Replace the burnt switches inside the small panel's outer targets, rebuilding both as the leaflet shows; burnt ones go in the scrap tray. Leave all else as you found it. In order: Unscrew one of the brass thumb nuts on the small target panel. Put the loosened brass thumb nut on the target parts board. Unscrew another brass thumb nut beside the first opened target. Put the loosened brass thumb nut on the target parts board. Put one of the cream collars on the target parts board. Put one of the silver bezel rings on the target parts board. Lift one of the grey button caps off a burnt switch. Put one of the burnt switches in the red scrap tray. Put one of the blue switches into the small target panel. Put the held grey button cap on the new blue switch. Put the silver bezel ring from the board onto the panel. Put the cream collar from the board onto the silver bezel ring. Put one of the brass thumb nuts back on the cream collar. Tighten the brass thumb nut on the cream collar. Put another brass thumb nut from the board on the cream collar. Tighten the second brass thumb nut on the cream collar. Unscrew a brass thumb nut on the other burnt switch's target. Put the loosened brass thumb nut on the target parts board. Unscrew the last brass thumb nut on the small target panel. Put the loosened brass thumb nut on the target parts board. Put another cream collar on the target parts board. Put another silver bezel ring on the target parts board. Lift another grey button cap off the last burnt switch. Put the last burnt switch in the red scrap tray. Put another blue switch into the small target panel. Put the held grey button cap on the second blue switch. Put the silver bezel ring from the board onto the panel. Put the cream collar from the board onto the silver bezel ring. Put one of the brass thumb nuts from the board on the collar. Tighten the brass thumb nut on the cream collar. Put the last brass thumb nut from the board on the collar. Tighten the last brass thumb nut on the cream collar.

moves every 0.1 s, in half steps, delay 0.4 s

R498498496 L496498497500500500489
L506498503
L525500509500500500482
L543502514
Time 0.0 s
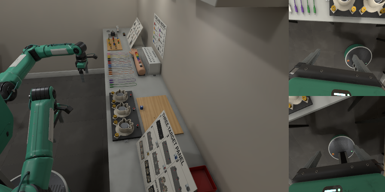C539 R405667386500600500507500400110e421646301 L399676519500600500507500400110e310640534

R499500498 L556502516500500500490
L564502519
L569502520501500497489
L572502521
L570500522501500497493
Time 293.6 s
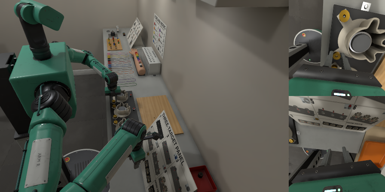C539 R496679355500600500549500413036e447621276 L449723508500600500598500519023e385665575

L500498500502544499500
L500498500500588500500
L500498500500606500500
L498498501500610500500e518472513
L498498501500610500500e518470513
L498496501500606500500e514474511
L498498501500608500500e515476508
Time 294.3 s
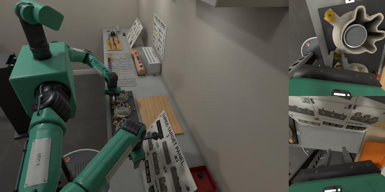C539 R496679355500600500549500413036e447621276 L449723508500600500598500479022e386664576

L498498501500608500500
L498498501500608500500
L496498502500608500500
L496498502500608500500
L496498502500600500500e514476506
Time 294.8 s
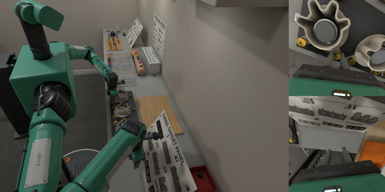C539 R496679355500600500549500413036e447621276 L449723507500600500534500406022e390657579

L497498504500564500500
L497498504500524500500
hold
hold
L497498504500524500500
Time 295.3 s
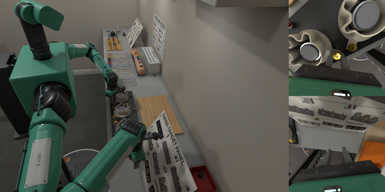C539 R496679355500600500549500413036e447621276 L449723507500600500444500417022e393651580

L498498501500550500500
L498498501500560500500
L498498501500556500500
L498498501500536500500
hold
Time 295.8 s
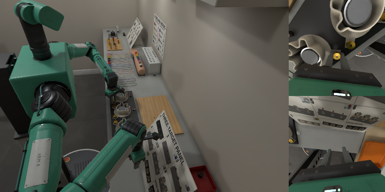C539 R496679355500600500549500413036e447621276 L449723507500600500431500428022e394650580

hold
L499498503500516500500
L499498503500528500500
L499498503500522500500
hold
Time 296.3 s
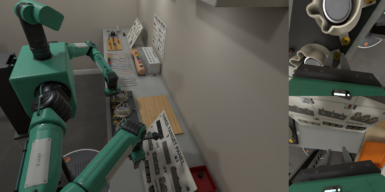C539 R496679355500600500549500413036e447621276 L449723507500600500412500452022e395649581

hold
L499498503500516500500
L500498500500528500500
L500498500502522499500
hold
